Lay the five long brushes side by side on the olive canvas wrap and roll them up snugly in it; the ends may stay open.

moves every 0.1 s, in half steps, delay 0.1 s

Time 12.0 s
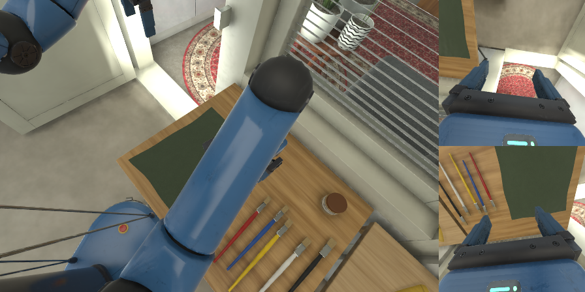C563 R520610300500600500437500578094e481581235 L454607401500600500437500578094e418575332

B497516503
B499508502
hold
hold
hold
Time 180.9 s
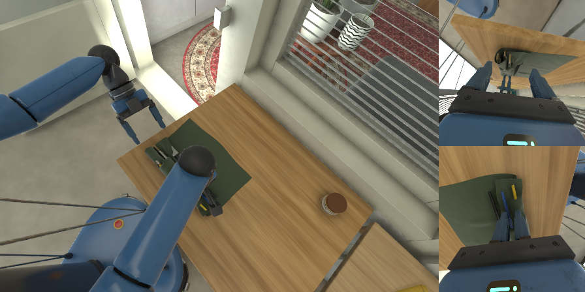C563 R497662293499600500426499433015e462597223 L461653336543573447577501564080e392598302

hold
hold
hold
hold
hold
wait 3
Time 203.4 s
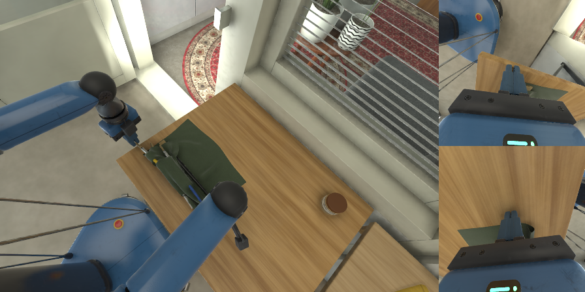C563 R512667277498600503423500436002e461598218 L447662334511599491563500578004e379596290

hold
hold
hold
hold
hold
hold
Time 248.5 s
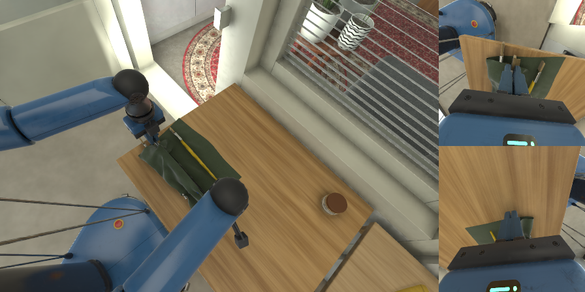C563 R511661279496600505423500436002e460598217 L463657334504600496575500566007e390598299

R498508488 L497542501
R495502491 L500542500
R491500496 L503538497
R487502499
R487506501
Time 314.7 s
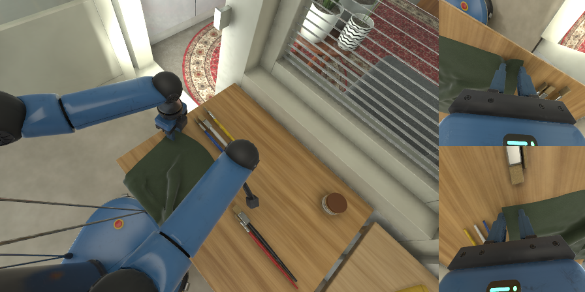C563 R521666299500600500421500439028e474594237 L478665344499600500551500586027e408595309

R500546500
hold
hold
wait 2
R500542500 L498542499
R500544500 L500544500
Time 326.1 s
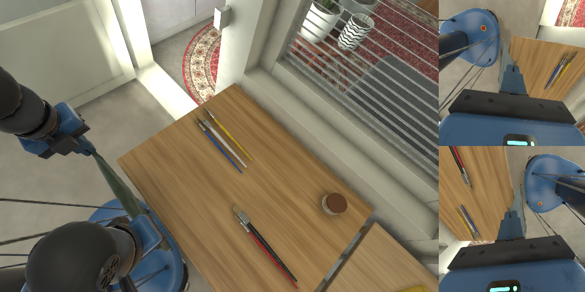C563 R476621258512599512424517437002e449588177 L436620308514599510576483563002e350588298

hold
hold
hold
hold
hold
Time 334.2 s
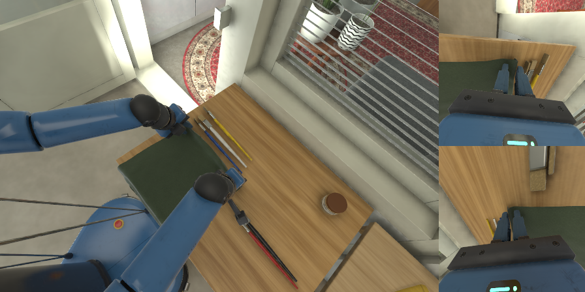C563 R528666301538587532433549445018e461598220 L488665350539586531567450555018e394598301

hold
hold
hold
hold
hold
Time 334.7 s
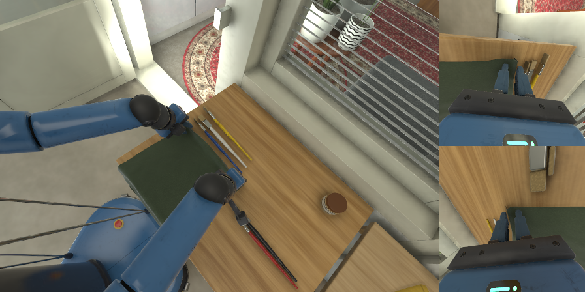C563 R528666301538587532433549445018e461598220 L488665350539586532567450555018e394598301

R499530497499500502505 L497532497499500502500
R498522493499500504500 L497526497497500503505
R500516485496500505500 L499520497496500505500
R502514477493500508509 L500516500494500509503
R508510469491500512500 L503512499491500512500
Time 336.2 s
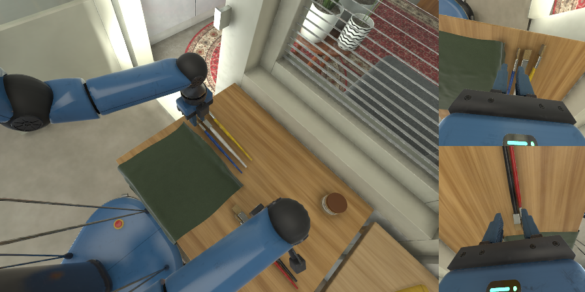C563 R540654266504600505423506437040e468597223 L497654351505600504577494563021e421591314

R512558468493500506505 L517550505495500507504
R507550483497500503500 L510546502497500503504
L502542501497500501504
L498540499500500500504
R498540499500500500497 L500538500500500500504
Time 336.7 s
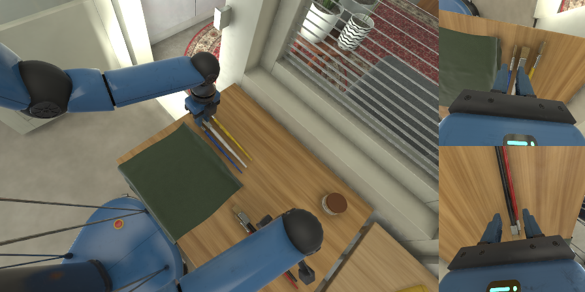C563 R543657261499600500423499436045e472596224 L500656352500600499577500563025e429587318

L500538500500500500497
R500540500 L500540500
R500540500500500500507
hold
hold
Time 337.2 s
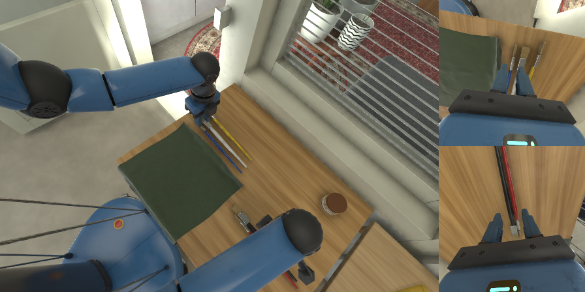C563 R542657261499600501423499436042e472596224 L500656351500600500577500563022e429587318

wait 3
R500544500500500500503 L510538487500500500503
R500550500 L519538473500500500497
R500556500500500500495 L527538463
R501560498 L531540459500500500496
R501562498 L534542457500500500506
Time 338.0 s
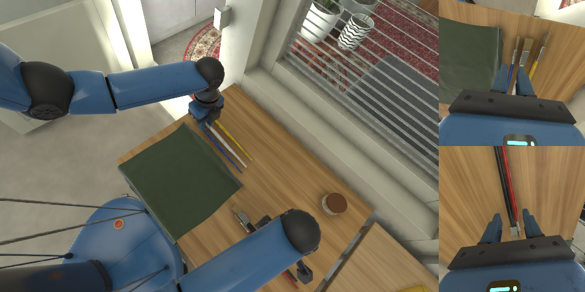C563 R542660261499600500423499436045e473596224 L504656346500600500577500563022e431586317

R500564500 L532546457
R500564500 L528550462
R500560500 L523554468
R500556500 L518556477501502498500
R500550500 L513558484
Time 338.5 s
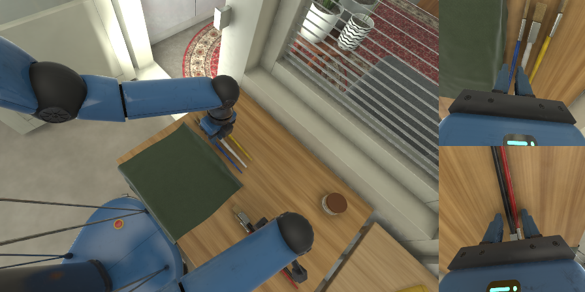C563 R542666261499600500423499436040e473596224 L512658336500600500577500563018e438583314

R500544500 L508558490
L504554495
R500540500
hold
L500540500
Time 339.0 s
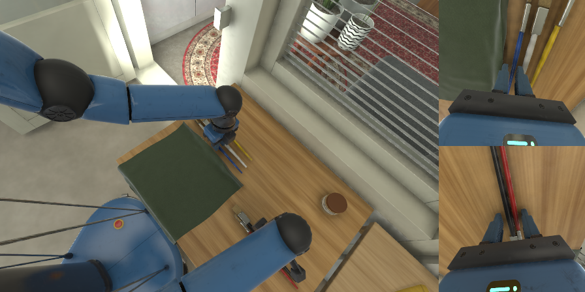C563 R543668261499600500423499436040e474596225 L514662333500600500578500563018e441581314

hold
hold
R500538500 L502544501
L502550501
R500538500 L500554500
L500556500
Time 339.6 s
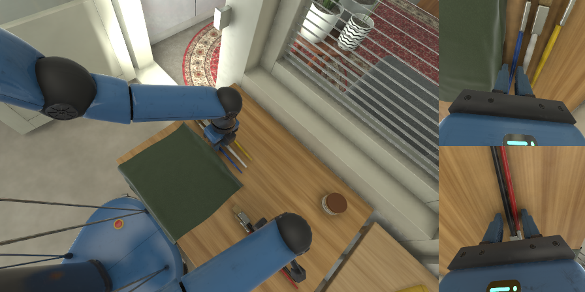C563 R543667261499600500423499436040e474596225 L514664333501600500578499563018e442580314

L500556500
L500552500
hold
hold
hold
hold
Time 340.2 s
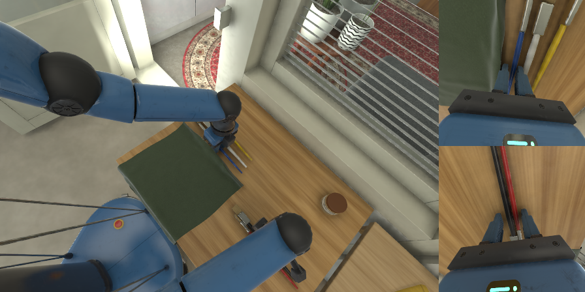C563 R543667261499600500423499436040e474596225 L514667333501600500578499563018e445578315

R500540500500500500481 L500540500500500500482
L501540503
hold
L500540500
hold
hold
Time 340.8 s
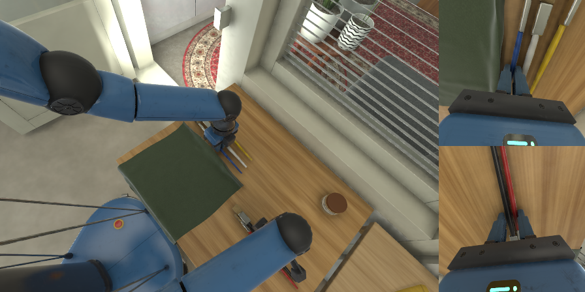C563 R543667261499600500423499436025e474596225 L515667334501600500578499563010e445578315

hold
R500534500 L498532499
R500526500500500500507 L498524499
R498520499 L499518497
R496518499 L495512496
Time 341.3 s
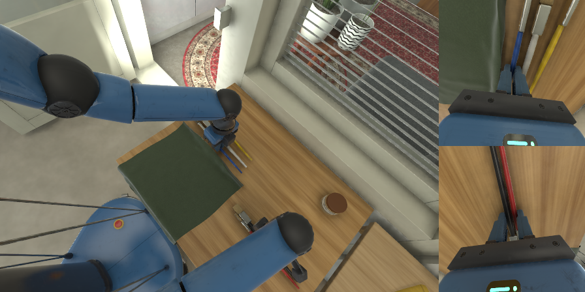C563 R543666261499600501423499436025e474596224 L515665333501600500578499563010e444579314

R494516500 L488512491
R493514502 L486512486
R489514500 L482518480
R487516501 L480524475
R484518502 L479530472
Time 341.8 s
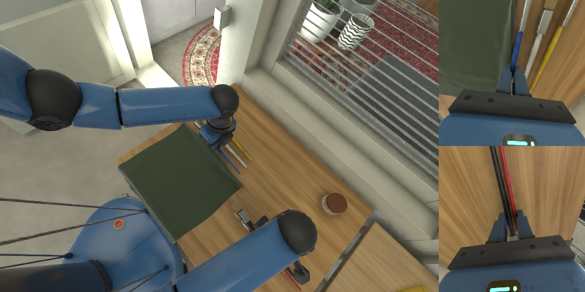C563 R541659261499600500423499436025e471597223 L511658330501600500578499563010e436585312

R481520503 L478536470
R479524505 L478544470499498502500
R478528506 L479552472
R477530508 L483560478
R479534511 L487564484
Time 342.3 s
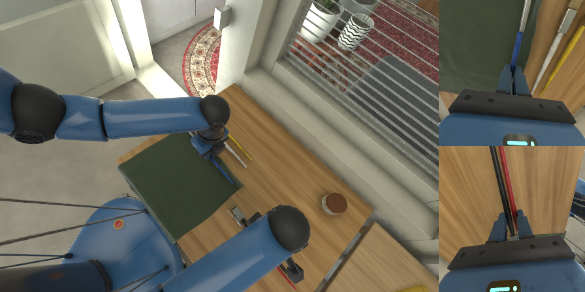C563 R535654262499600500423499436025e467597222 L505659322500600500577500563010e429589308

R481536510 L489566489
R482538508 L492566493
R486538508 L495562496
R491538505 L498556499
R495540502 L500550500
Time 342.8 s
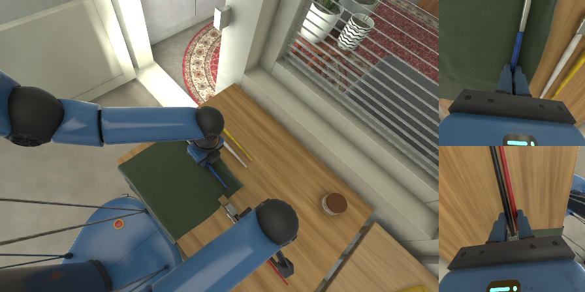C563 R531654265499600500423499436025e465597220 L503666320500600500577500563010e427590307

R497540501
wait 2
L500538500500500500514
L500538500500500500509
hold
L500540500
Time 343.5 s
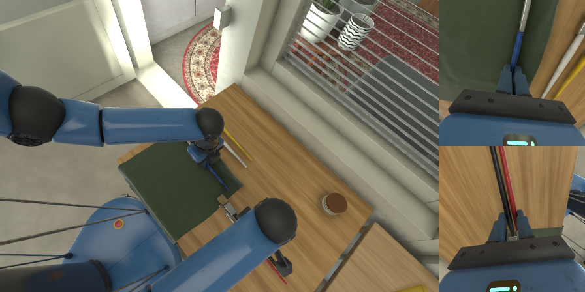C563 R530654265499600500423499436025e464597220 L503666320500600500577500563011e428589307

hold
hold
L500538500
L499530502
L499520504
L498512510501500498500
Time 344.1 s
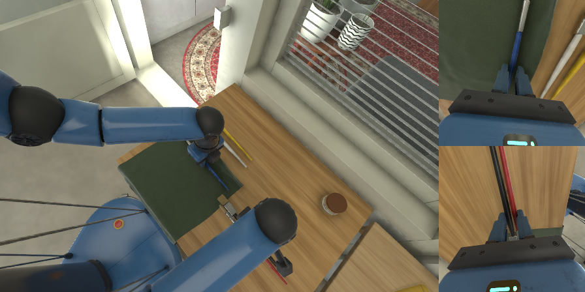C563 R530654265499600500423499436025e464597220 L503665320500600500577500563019e428590307

R497538501 L500508517
R493538508 L501506530501500498500
R488538515 L504506545501500496500
R480538524 L507508559503502497500
R472538534 L508512568504502495500
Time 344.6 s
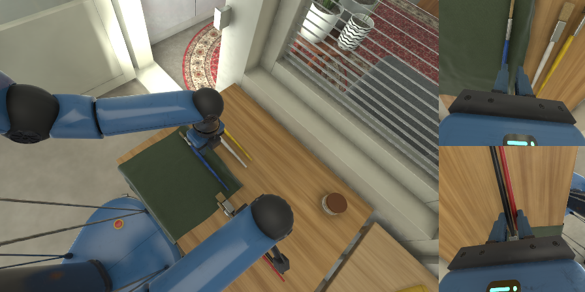C563 R528653267499600500423499436025e464597220 L504656328503600501577497563019e425590308

R463536544 L509518576504500495500
R456534552500500500500 L511526582506500496500
R449536559 L512536580506502496500
R447538565 L509546575504502495500
R443538568 L509552566504500495500
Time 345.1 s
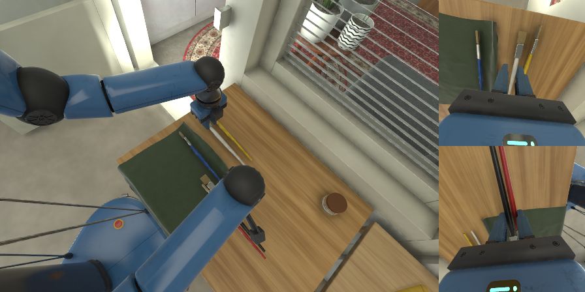C563 R517653281499600500423499436025e463597221 L506653349507600505578492562019e429588315

R440540571 L508556555504500495500
R438546575 L508560544
R441550574 L505562532
R448552568 L503560520
R451556560 L504558512
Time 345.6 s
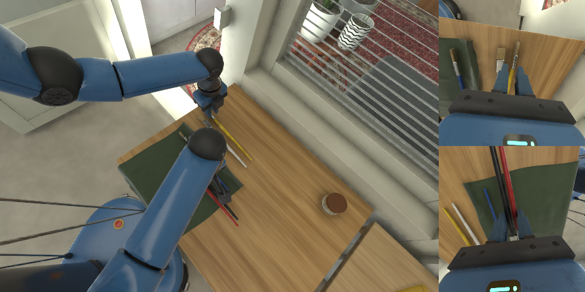C563 R501654300499600500423499436025e465597229 L508658362509599507578489562019e434583323

R458558552 L504558506
R465560544 L503556503
R472564534 L499552502
R480568524 L497548501
R487566516
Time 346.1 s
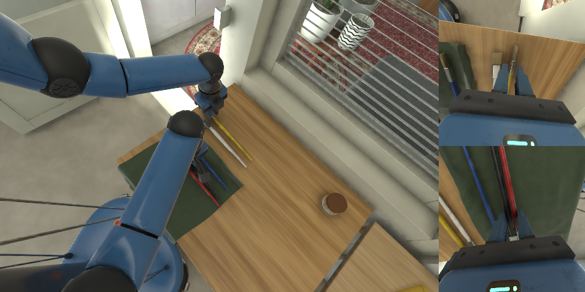C563 R491661313499600500423499436025e466595238 L509662363509599507578488562019e438581325

R490566509
R493562506 L501540498
R499556504
R500548500
hold
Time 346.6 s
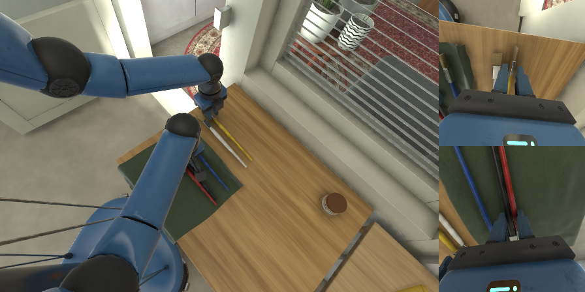C563 R489667315499600500423499436025e466594241 L509663363510599507578488562019e438580325

hold
hold
R496538499 L500546500
R495538496 L500552500
R495538496 L500552500
R497540497500500500515 L500552500
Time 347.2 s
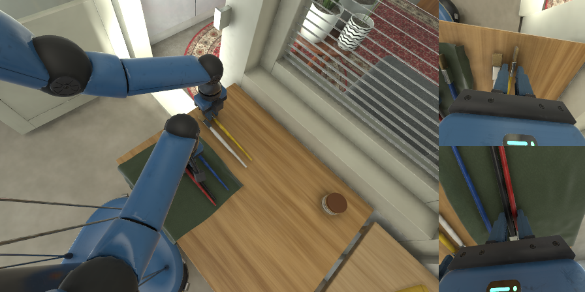C563 R488667314499600500423499436025e466594241 L509664363509599507578488562019e439580325

R498540499500500500507
R498540499 L499542502
hold
hold
hold
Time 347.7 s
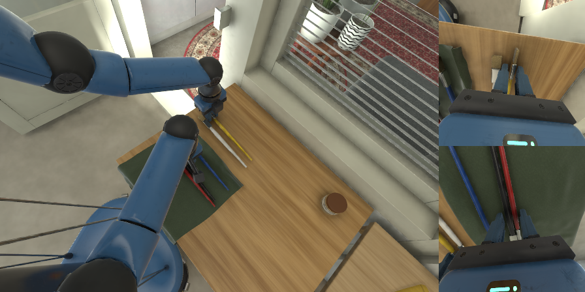C563 R488667314499600500423499436040e466594240 L509666364510599507578488562019e440579326

L501540498501500498481
hold
hold
hold
hold
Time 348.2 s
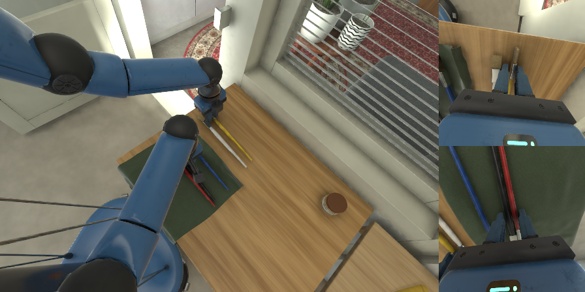C563 R488667314499600500423499436032e466594240 L509666363510599507578487562010e439579326

hold
R500538500
R500534500
R500526500
R501514498
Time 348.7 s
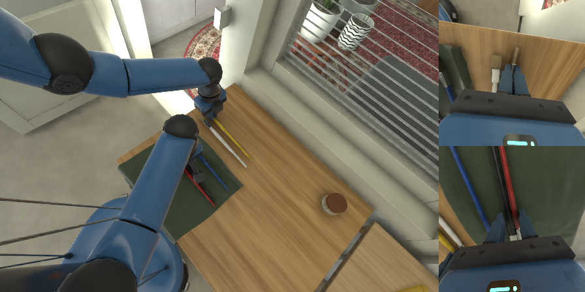C563 R488666314499600500423499436032e466594240 L509666363510599507578487562007e439579326

R501506498
R501516498
hold
hold
hold
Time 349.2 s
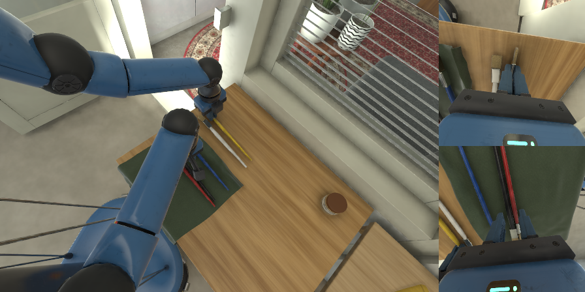C563 R488661314499600500423499436032e466595239 L509666363510599507578487562007e439579326

R504530495 L498532499
R509520488 L499522497
R516516481 L496518494499500502500
R523514475 L492516488
R534516468 L485514483499500502500
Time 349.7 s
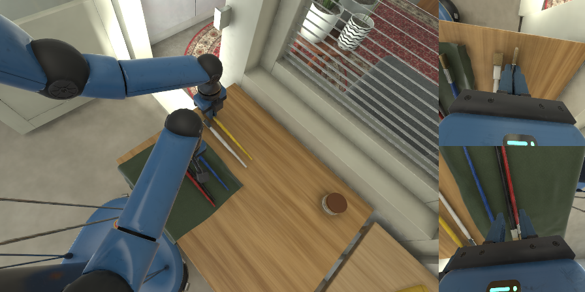C563 R491656311499600500423499436032e465595236 L509662363510599507578488562007e437581325

R541518460500500500503 L478514479
R549518457 L473514470497500503500
R556520455 L468516462496500505500
R563520456498500499495 L464522454496500505500
R563522456 L461528450496498505500
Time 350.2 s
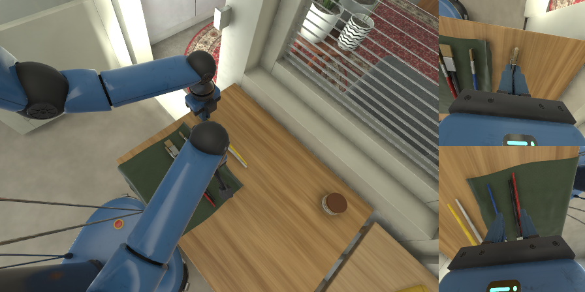C563 R504650300499600501423499436035e466596230 L502655355507600505578491562007e428588318

R561528460 L458534449495498507500
R559532465 L458538449495500507500
R553534474 L461544452496500505500
R546536482 L465550458496498505500
R537536493 L469552464
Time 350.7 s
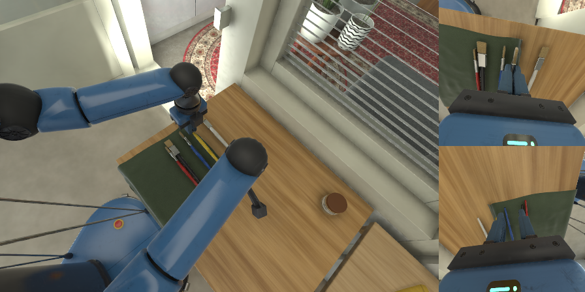C563 R520648290499600500423499436030e469596229 L491655341502600502578497563007e416593311

R530538501501500498503 L476554469497500503500
R517540500 L481556477
L485556483
L489554489
R500538500500500500495 L492552493
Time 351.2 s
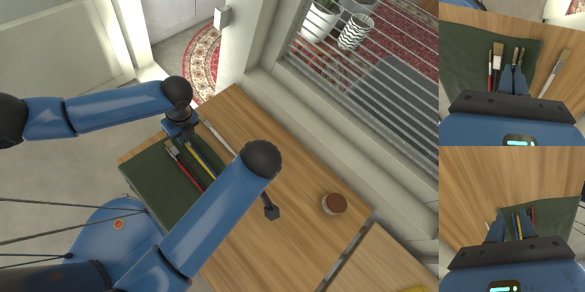C563 R525648290499600500423500436033e472596231 L485659335501600500577500563007e410595307

hold
hold
R499540502500500500505
hold
hold
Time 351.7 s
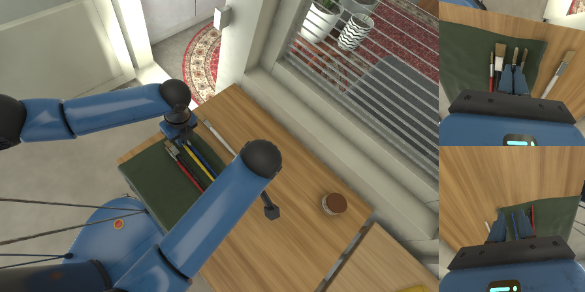C563 R525647290499600500423500436028e472596231 L484660334501600500577500563007e409595307

hold
L500540500
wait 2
L498546499
L497554501
L497558501
L500556500
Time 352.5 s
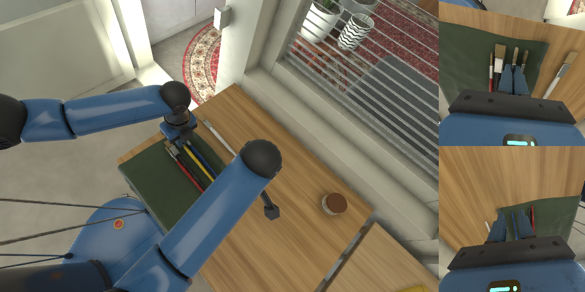C563 R525647290499600500423500436028e472596231 L484662334500600500577500563007e410595307

L500554500
L502550501
L504546501
L503542503500500500514
L501540503500500500505
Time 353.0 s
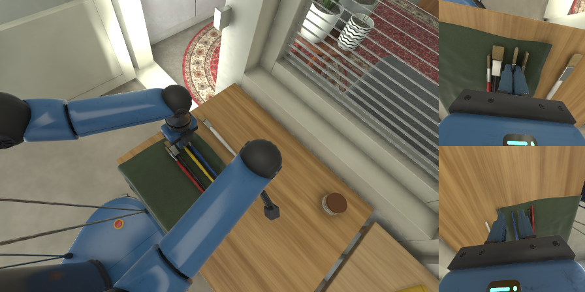C563 R525647290499600500423500436028e472596231 L484665334500600500577500563007e411595307

hold
hold
hold
hold
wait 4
L500530500
